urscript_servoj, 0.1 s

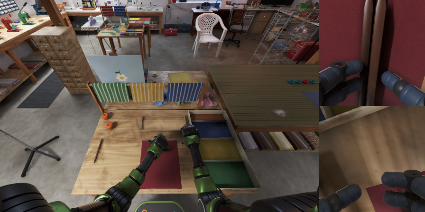R joints -7 4 91 -15 -58 -156, 556 -189 76, 0 1 -100, -97 23 0, 22, tips 0 -20 130, 12 19 131, -12 19 131. L joints -33 7 80 -25 -54 -139, 509 -7 30, 0 0 -100, 100 0 0, 23, tips 0 20 146, 12 -20 147, -12 -19 147. Torso joints 736. Base. Head 0 48. Camera 112 -1 941, 67 0 -74, 0 -100 0
servoj([-0.1156, 0.0682, 1.5928, -0.2567, -1.0053, -2.7295]) # right
rq_move(211) # right
set_thumb([0.000, -0.020, 0.130]) # right
set_index([0.012, 0.019, 0.131]) # right
set_middle([-0.012, 0.019, 0.131]) # right
servoj([-0.5677, 0.1224, 1.3929, -0.4387, -0.9466, -2.4245]) # left
rq_move(209) # left
set_thumb([0.000, 0.020, 0.146]) # left
set_index([0.012, -0.020, 0.147]) # left
set_middle([-0.012, -0.019, 0.147]) # left
set_torso([0.736])
set_base([0.000, 0.000, 0.0000])
set_head([-0.0014, 0.8366])

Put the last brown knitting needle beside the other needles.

set_index([0.012, 0.018, 0.131]) # right
set_middle([-0.012, 0.020, 0.131]) # right
servoj([-0.5657, 0.1165, 1.4307, -0.4328, -0.9791, -2.4340]) # left
rq_move(208) # left
set_base([0.000, 0.000, 0.0001])
set_head([-0.0044, 0.8369])
